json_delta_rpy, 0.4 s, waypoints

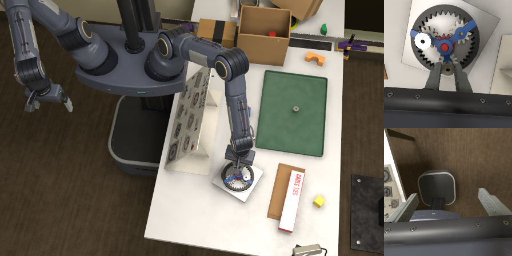R 409 -176 439, 0 0 -100, 0 -100 0, 110. L 403 491 69, 0 0 -100, -17 -99 0, 23. Base. Camera 1100 453 1792, -44 -9 -90, -13 99 -4

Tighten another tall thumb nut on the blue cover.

{"right": {"position": {"x": 0.1, "y": -0.2, "z": -0.1}, "rotation": {"roll": 0.0, "pitch": -0.1, "yaw": 0.0}}, "left": {"position": {"x": 0.4, "y": -0.2, "z": -0.1}, "rotation": {"roll": -0.1, "pitch": 0.0, "yaw": -50.3}, "grip": 0.00}}
